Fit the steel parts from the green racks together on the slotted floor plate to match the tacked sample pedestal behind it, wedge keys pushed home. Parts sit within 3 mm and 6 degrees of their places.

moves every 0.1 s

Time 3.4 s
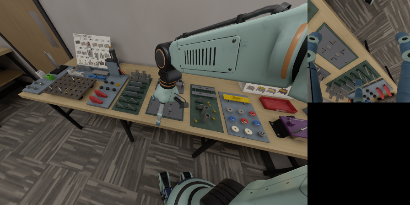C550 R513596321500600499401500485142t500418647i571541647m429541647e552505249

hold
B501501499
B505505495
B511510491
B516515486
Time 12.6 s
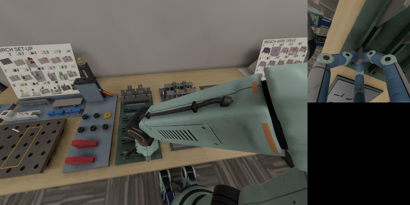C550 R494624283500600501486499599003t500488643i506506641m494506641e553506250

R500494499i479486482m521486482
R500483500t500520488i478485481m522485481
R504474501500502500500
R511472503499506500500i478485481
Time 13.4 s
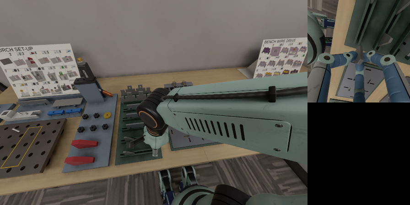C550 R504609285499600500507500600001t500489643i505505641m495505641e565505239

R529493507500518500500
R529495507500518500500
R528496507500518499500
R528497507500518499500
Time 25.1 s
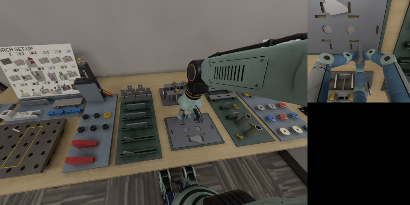C550 R540608319499600500406500533001t500488643i508504642m498504644e553505243

R528507510501482499500
R527508511501482499500
R527510511500482499500
R526512510500483499500
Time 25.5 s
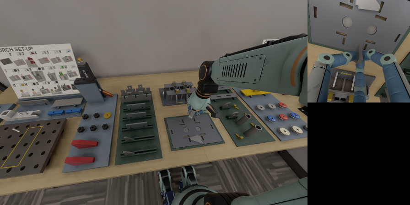C550 R551612323500600500400500506001t500488643i508504642m498504644e551506247

R525517510500484500500
R522520509500485500500
R515522507500490499500
R507520503501495499500
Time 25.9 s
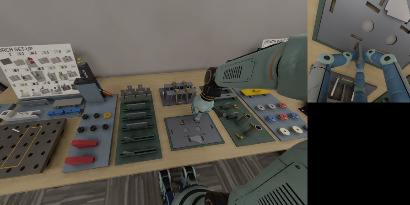C550 R559621327499600500401499488001t500488643i508504642m498504644e552507256

R502512500
hold
hold
hold
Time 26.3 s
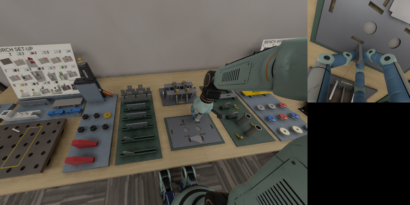C550 R560622327500600500401500487001t500488643i508504642m498504644e552508257

R499500501500502500500
R499501502500504500500
R499502501
R499502500
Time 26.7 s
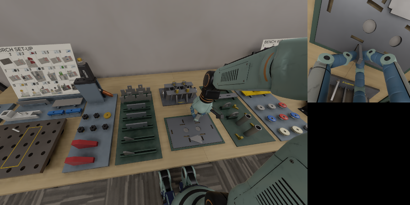C550 R559623327500600500400500491001t500488643i508504642m498504644e552508258

R500503500
R500504500
R500504500
R500503500
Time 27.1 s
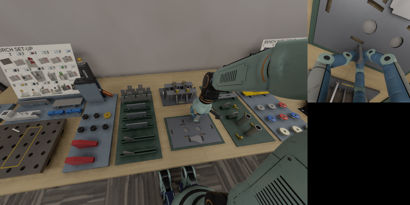C550 R559624327500600500400500490001t500488643i508504642m498504644e552508259

R500503500
R500503500
hold
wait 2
Rt500511495i485492491m516489488
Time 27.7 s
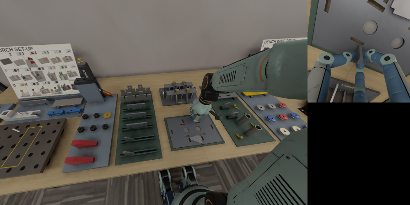C550 R559625327500600500400500491001t500488643i508504642m498504644e552508260

Rt500500499i499500500m501500500
Rt500498500i502501500m498501500
Rt500497499m497501499
Rt500498500i501500499m498501499
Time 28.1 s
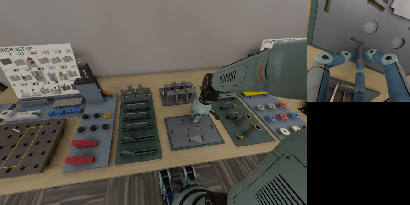C550 R559625327500600500400500490006t500485644i510505643m496506645e552508260

hold
hold
hold
R500494500t500497501i505503502m489505501
R500483500t500496502i507505503m487505502
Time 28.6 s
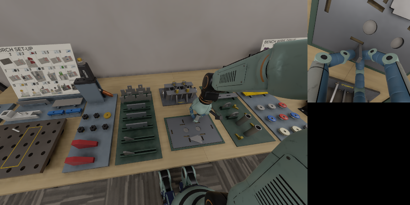C550 R559624327500600500400500490010t500483644i511506643m493507645e552508259

R495471497500503500500t500495502i507505503m488505502
R486462492500507500500t500496502i505504502m493503501
R477464487500511500500i503502501
R469472483499515500500i502501501m498500500
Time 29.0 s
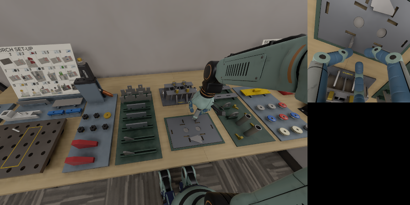C550 R554610324500600501400500500027t500478646i518511646m482512646e551506248

R464481481499518500500t500499500
R463489481500519501500
R463493480500519501500
R463496480499518501500
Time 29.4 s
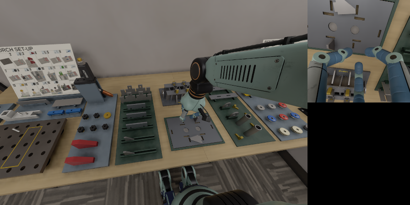C550 R538604316501600501404501527029t500477646i519511647m481511646e554505238

R463499481499518501500
R462501480500519501500
R462502480500519501500
R463503480499518502500
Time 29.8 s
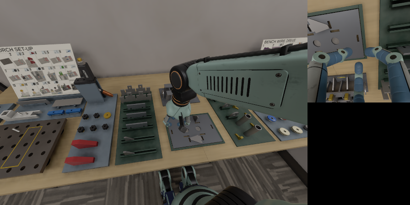C550 R522604307501600501415500553029t500477646i519511647m481511646e558505237

R463504480499518502500
R463506480500518501500
R462507480500518501500
R462507480499519501500
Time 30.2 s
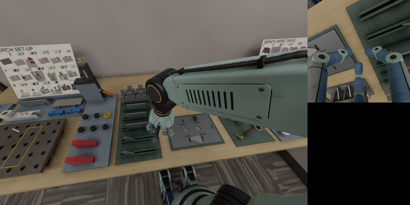C550 R506606298501600501432500574029t500477646i519511647m481511646e560505241

R462508480499519501500
R462509480499518502500
R462509481500518502500
R462510480500519501500
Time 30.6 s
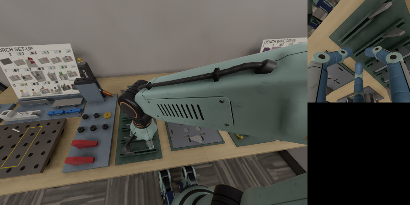C550 R490609289500600501456500590029t500477646i519511647m481511646e555506248

R463511480499518501500
R465511481499517501500
R469511484500515501500
R477510488500511501500
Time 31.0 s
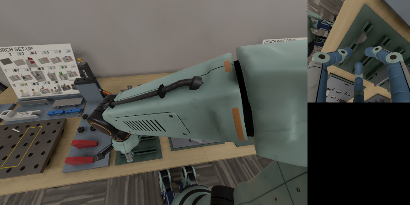C550 R476613281501600501480499598029t500477646i519511647m481511646e546507254

R486507492499507501500
hold
R499501499
hold
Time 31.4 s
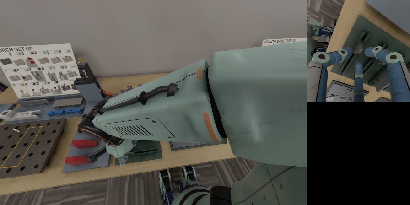C550 R472615279500600500486500599029t500477646i519511647m481511646e542508255

hold
R500506500
R500513500500501500500
R500515500
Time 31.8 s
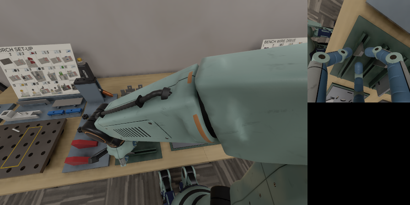C550 R472619279500600500487500599029t500477646i519511647m481511646e541508256

R500515500t500504500i497498500m503498500
R500514501t500506498i491495496m508495497
R500513500t500503500i497499500m503498500
R500508500t500507497i490494495m509495496
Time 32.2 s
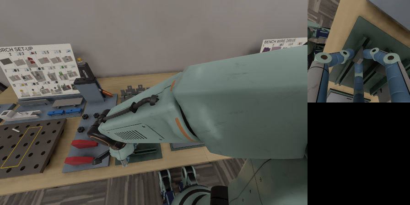C550 R472624279500600500487500599018t500482646i514509645m485509645e538509257

Rt500514494i484490491m516491491
Rt500499501i503501501m497501501
Rt500495503m498500503
Rt500493503i509503504
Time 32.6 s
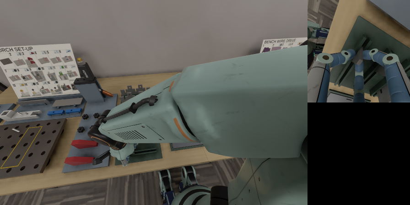C550 R472624279500600500487500599015t500483646i513508645m488508645e537509258

Rm500499502
Rm502498501
Rm503497500
Rm503497500
Rm504496500
Rm504496500
Rm505496499
Rm506496499
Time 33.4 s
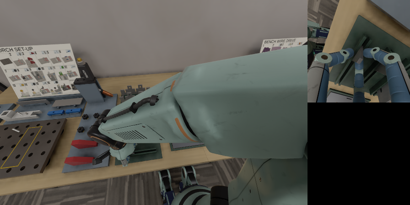C550 R472624279500600500486500599016t500481647i516509646m491507648e538509257

Rt500505499i495497498m507494496
Rt500516492i481489489m520487485
Rt500525486i470483478m531480472
Rt500524485i471483476m531479469
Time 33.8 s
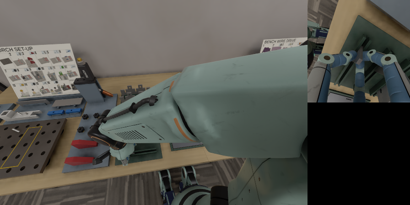C550 R472624279500600500487500599001t500488643i508505642m497505645e537509257

R500498499m529480471
R500489499i475484478
R501478501
R508473502500504500500
